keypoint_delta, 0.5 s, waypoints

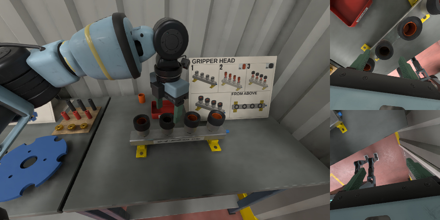R 419 130 74, 0 100 0, 99 0 -12, 110. L 9 259 286, 0 100 0, 62 0 -78, 78. Base. Head 7 41. Camera 441, 0 66 75, 100 0 0

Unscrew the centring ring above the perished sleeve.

R500500500 L500511502495500502504500498 B500500500 E499500
